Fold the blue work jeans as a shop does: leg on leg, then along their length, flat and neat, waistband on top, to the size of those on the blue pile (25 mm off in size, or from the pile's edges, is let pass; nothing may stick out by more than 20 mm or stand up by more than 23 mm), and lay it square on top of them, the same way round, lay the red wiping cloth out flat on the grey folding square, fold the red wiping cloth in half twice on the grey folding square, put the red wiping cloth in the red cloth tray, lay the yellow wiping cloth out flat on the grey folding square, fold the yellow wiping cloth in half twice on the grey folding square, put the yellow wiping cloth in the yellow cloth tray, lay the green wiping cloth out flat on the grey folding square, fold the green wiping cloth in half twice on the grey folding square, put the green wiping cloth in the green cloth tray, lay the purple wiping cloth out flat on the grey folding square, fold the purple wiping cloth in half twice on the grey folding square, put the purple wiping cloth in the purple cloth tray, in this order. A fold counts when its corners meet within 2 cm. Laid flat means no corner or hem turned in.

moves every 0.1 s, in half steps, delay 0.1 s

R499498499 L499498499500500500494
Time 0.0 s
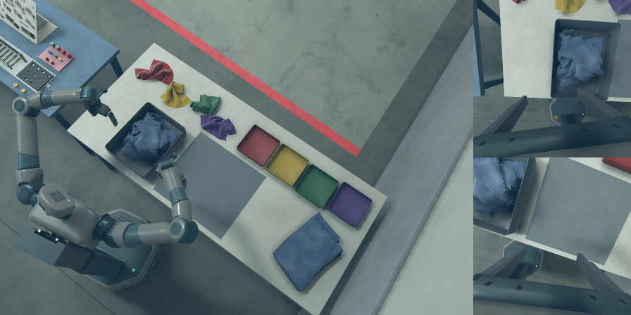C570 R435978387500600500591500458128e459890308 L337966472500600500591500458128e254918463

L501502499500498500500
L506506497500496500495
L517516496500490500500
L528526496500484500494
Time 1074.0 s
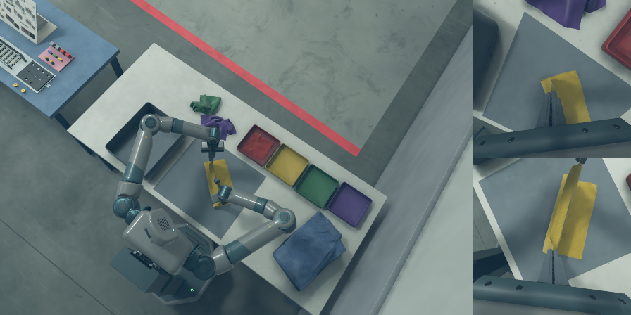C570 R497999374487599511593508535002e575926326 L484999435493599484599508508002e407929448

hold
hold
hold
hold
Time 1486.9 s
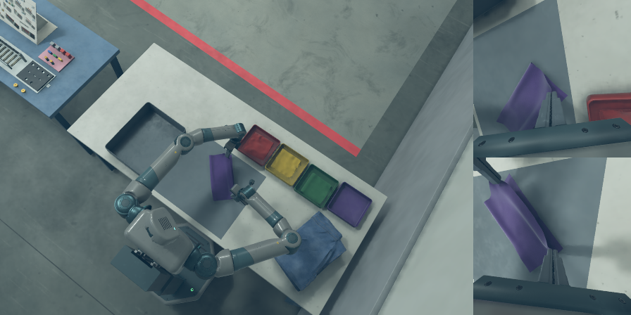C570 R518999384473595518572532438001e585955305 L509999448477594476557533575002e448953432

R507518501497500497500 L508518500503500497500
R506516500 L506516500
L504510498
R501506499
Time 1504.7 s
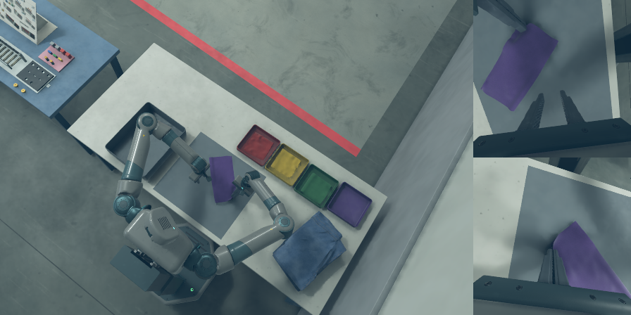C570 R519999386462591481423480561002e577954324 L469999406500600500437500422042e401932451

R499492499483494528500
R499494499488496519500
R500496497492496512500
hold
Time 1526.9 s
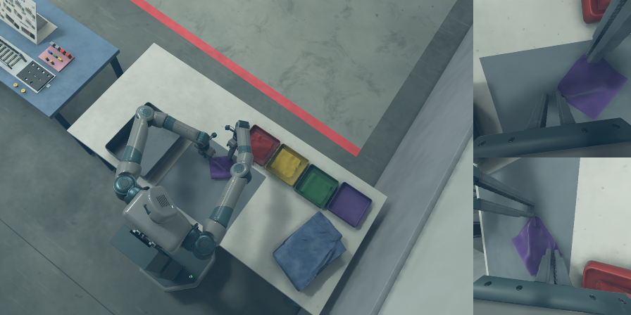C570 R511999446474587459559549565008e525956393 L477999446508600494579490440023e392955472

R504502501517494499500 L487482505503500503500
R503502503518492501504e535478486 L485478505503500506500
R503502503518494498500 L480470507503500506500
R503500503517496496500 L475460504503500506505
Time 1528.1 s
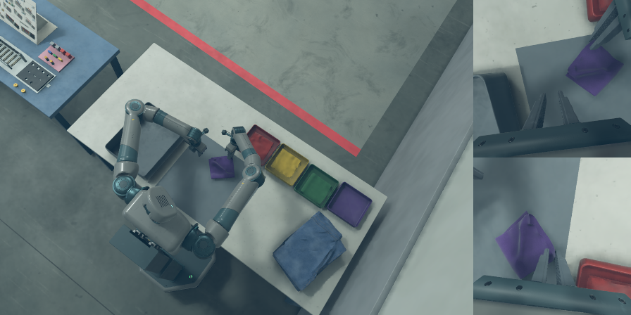C570 R513999448485597480559525577016e540944386 L462999446501600499580499440031e382941474

R504498504522500485500
R504498504523500483500
R503498503521500486500
R504496501518500489500
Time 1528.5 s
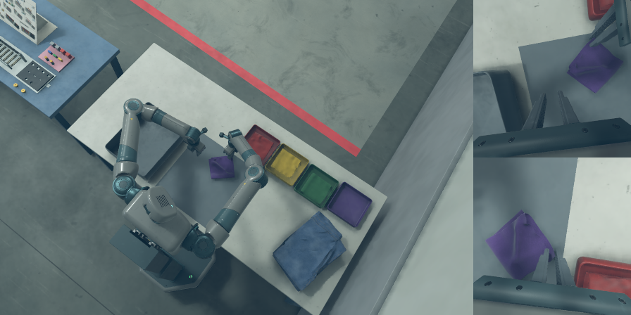C570 R514999449494599491560511579016e543939384 L460999446500600500580500439031e381939474

hold
R501498499
hold
R499498499501500499500
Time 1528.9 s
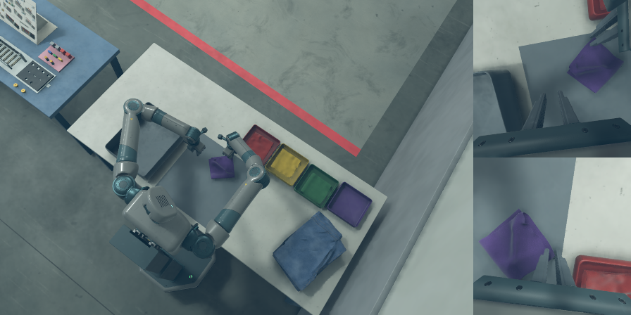C570 R514999450497600497560504580016e545935382 L460999446500600500580500440031e381939474

hold
hold
hold
hold
L500498497
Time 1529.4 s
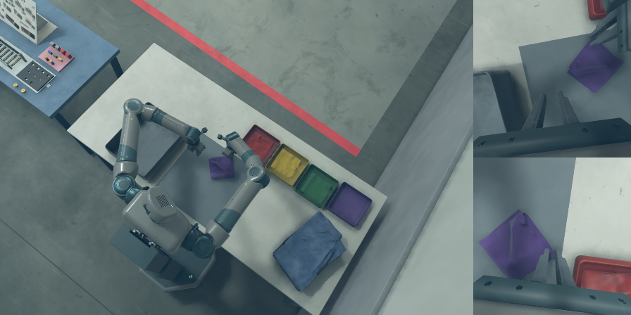C570 R514999450498600497560503580016e545935382 L460999446500600500580500439031e381939474

R503498497
L501498496
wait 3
L500498497
hold
hold
R503496500501500499505
R504494501503500497504
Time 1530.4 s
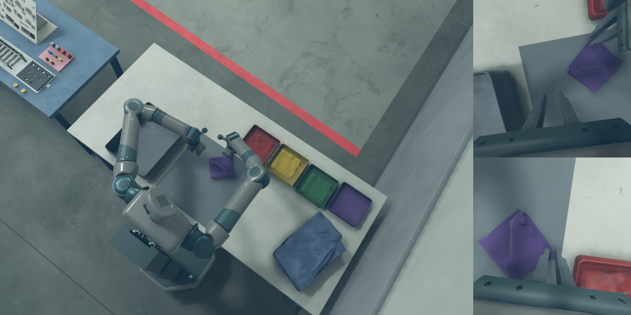C570 R514999450498600497560503580016e545935382 L460999446500600500580500439031e381939474

R507492504506500497500
R506488505506500497505
R507484504
R504476501501500499508
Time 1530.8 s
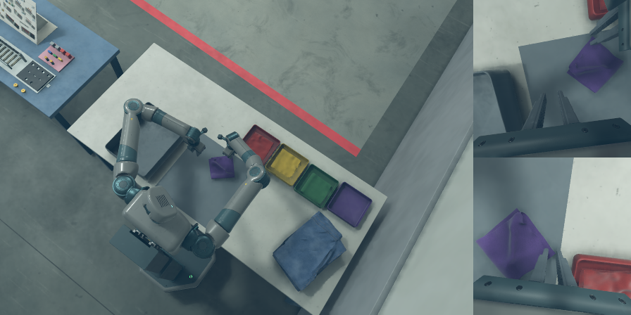C570 R515999451499600499561501580022e545934382 L460999446500600500580500439031e381939474

R503468500
R501462499500500500505
R503454497
R505448494499500501504
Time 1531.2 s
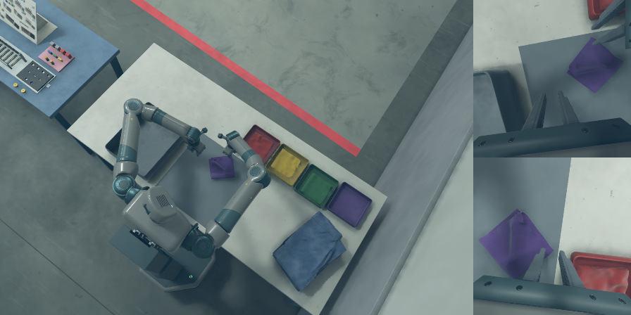C570 R516999451500600500561500580035e546932382 L460999446500600500580500439031e381939474

R509444490e508470491
R511442485497500503505
R508448485497500503500
R505460486496500504500
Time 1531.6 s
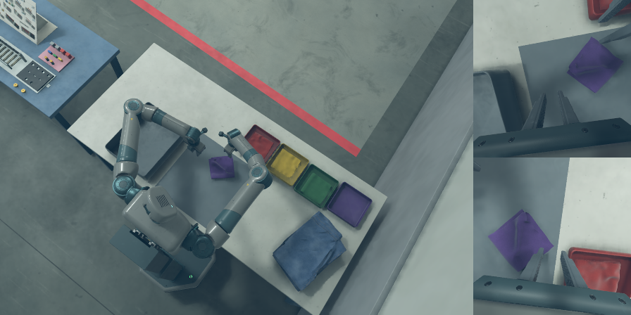C570 R517999450500600499561501580044e547927380 L460999446500600499580500439031e381939474

R504474490
hold
hold
hold
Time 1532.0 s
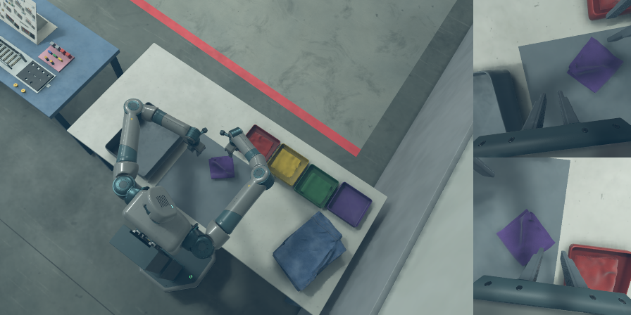C570 R517999449498600498561503580044e549924378 L460999446500600500580500439031e381939474

hold
R497506494501500499495
R493514493503500497491
R487530491505500494500
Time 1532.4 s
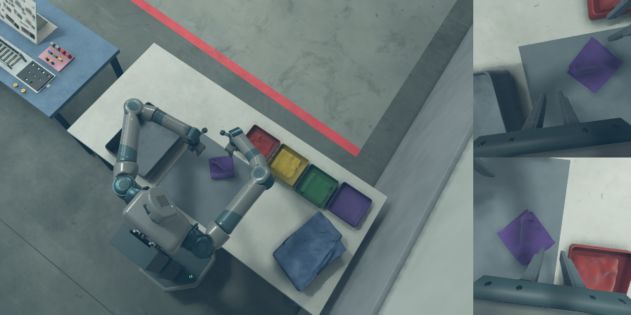C570 R517999449498600498561503579035e549924378 L460999446500600500580500439031e381939474

R480542490508500494495e491510510
R478552488510500492500
R478556488511500494497
R483554489508500494500
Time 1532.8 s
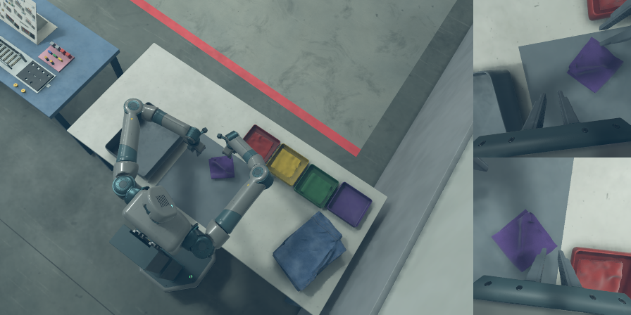C570 R515999448501600501561498580027e548925379 L460999446500600500580500439031e381939474

R487548491507500495500
R493540493
R497532494
R498524496
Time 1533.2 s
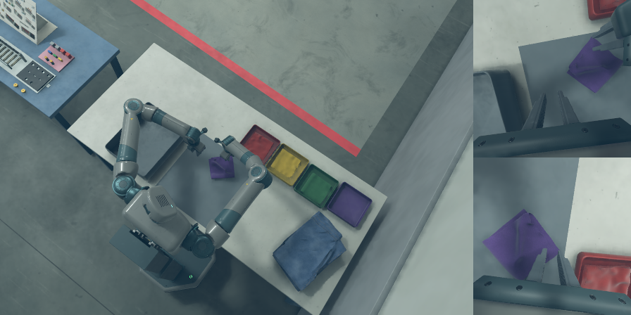C570 R513999447504600505561494579027e547928381 L460999446500600500580500439031e381939474

R500518497
R500514497
R500510497
R501506499
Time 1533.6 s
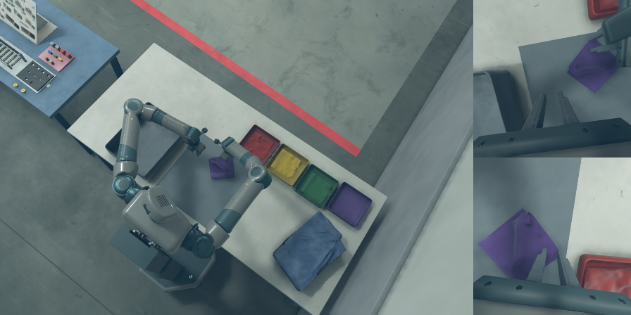C570 R512999447504600505561494579027e546931381 L460999446500600500580500439031e381939474

R501504499
hold
R500500497
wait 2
R500500497500500500503
R501500496500500500503
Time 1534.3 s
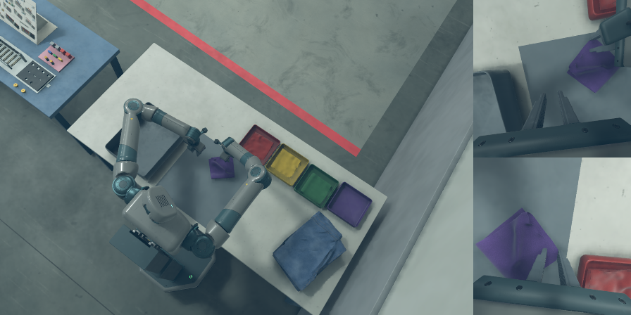C570 R513999447504600505561494579027e546932381 L460999446500600500580500439031e381939474

R500500494500500500495
R498500493
R498500493500500500497
R498500493e496498502
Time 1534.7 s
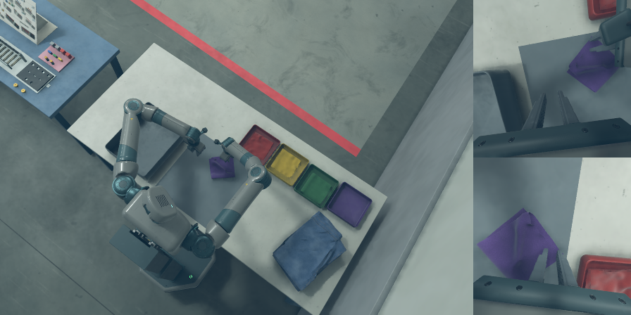C570 R512999446504600505561494579022e546932381 L460999446500600500580500439031e381939474

R498500493501500499497
R497500494
R497500494
hold
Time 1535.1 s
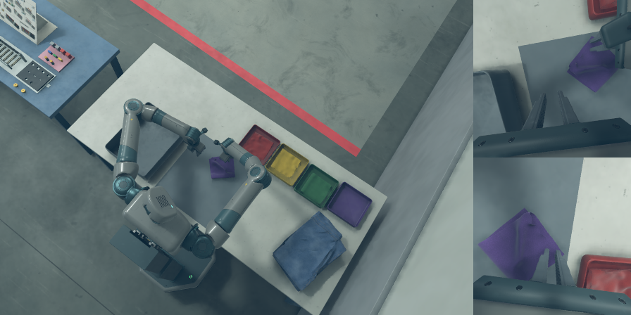C570 R512999446504600505561493579016e546931381 L460999446500600500580500439031e381940474

R498502496
hold
hold
R498502496503500500497
hold
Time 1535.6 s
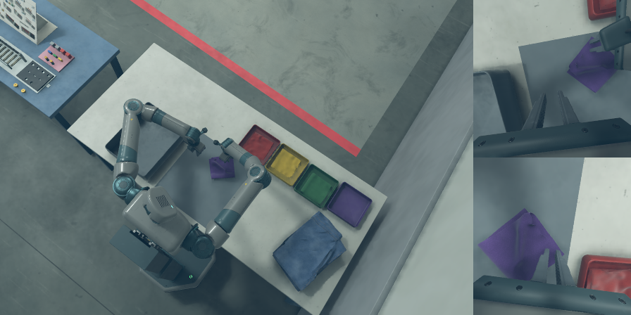C570 R512999446504600505561493579016e546931381 L460999446500600500580500439031e381940474

R498500496503500500497
R498502493501500499500
hold
R498500493503500497497
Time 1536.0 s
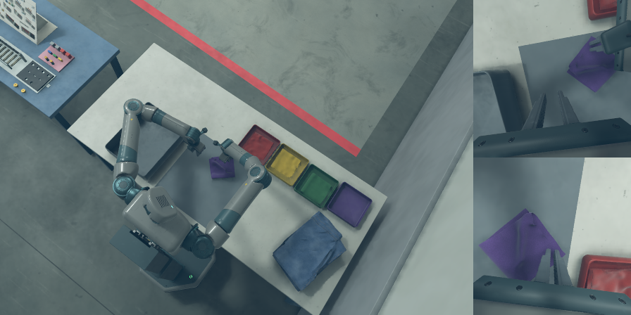C570 R512999445505600506561492579009e546930381 L460999446500600500580500439031e381940474

R498500493
R497500494504500498505
R497500494
R497500494501500499497e506514497
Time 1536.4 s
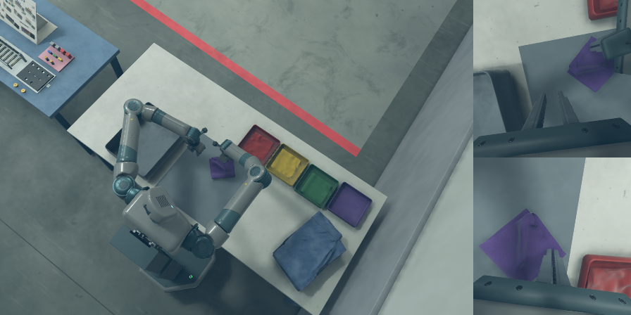C570 R511999445506600508560490579005e546929381 L460999446500600500580500439031e381940474

hold
R497500494
hold
R497500494
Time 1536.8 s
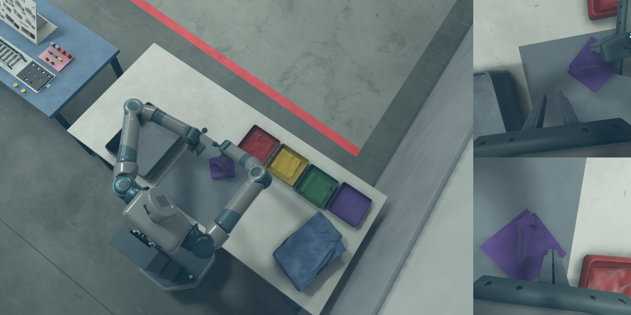C570 R511999445507599508560490579002e547930381 L460999446500600500580500439031e381939474

hold
hold
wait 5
R500496497499500501500
R501492499496500504500
